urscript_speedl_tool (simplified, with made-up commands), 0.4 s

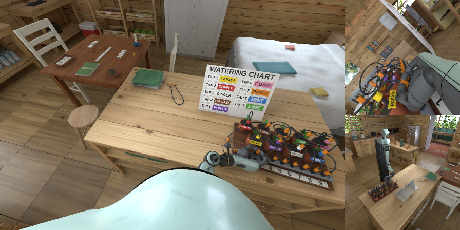R 450 676 289, 78 9 62, 62 0 -78, 1, tips 23 41 128, 26 68 131, 8 54 76, -14 51 68. Base. Camera 1575, 0 79 61, 100 0 0

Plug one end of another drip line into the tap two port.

speedl(in_tool([0.005, -0.003, -0.001, 0.00, 0.00, 0.00]), a=5)
rq_move(255)
set_thumb([0.000, 0.000, 0.000])
set_index([0.000, 0.000, 0.000])
set_middle([0.000, 0.000, 0.000])
set_ring([0.000, 0.000, 0.000])
set_base([0.000, 0.000, 0.000])
